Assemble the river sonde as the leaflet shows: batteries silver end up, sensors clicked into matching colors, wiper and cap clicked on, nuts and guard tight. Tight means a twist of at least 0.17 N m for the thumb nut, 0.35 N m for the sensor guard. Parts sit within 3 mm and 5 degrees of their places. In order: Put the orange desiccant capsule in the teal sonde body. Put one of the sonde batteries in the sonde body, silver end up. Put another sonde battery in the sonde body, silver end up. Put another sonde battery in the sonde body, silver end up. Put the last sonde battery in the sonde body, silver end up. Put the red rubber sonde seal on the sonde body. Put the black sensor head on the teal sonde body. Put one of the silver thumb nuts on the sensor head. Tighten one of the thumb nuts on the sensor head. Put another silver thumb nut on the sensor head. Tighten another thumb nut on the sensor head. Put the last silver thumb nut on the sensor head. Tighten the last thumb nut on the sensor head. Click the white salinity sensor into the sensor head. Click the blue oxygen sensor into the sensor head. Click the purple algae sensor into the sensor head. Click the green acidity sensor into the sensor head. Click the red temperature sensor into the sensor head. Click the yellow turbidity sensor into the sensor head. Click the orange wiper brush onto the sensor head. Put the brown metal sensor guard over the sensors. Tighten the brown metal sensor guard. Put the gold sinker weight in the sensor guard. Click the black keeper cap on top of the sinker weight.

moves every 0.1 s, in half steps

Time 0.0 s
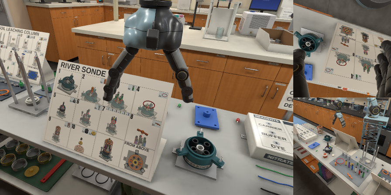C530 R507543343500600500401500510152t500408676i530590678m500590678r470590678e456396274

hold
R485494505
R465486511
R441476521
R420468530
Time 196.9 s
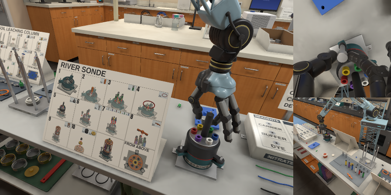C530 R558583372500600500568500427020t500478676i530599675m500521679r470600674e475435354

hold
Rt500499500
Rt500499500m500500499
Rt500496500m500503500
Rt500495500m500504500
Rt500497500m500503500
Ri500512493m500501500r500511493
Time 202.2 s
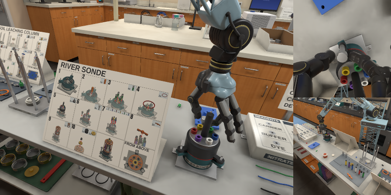C530 R559583372500600500568500427028t500473676i530606671m500525678r470606671e475435354

R500500500500432500500t500499500i500514490r500514490
R500498500500416500500i500510492
R500498500500414500500i500506495r500506495
R498500499500414500500
R498500499500414500500r500502498
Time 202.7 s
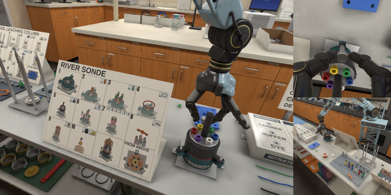C530 R559583372500600499600500491030t500472676i530621661m500525678r470622660e480433346

R500500500502416501500r500504496
R500498500502424501500
R500500500500454500500
R498500499500484500500
hold
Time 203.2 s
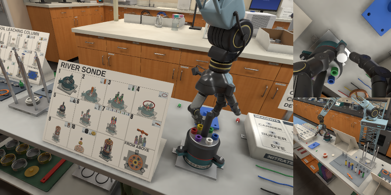C530 R559583373500600500591500543030t500472676i530621661m500525678r470622660e484431339

hold
Rt500502500i500504496m500498500r500503497
Rt500505500m500495500
Rt500509500
Rt500505500m500495500
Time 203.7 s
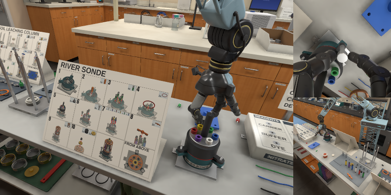C530 R559583372500600500591500542023t500476676i530620661m500522678r470621660e484431339

Rt500500499m500499500
Rt500504498i500503497m500491497r500502498
Rt500509496i500499500m500483493r500499501
Rt500513495i500496503m500479491r500495504
R500498500500508500500i500495504m500480492r500493505
R500498500500538500500i500496503r500492506
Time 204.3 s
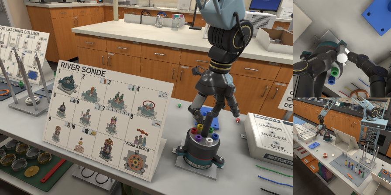C530 R559583373500600500591500542019t500478675i530613667m500520677r470617664e484431339

R500498500500568500500i500497502r500492505
R500498500500584500500r500492505e482506532
R500498500500586500500i500499500r500494504e481506531
R500498500500586500500r500493504
R500498500500586500500
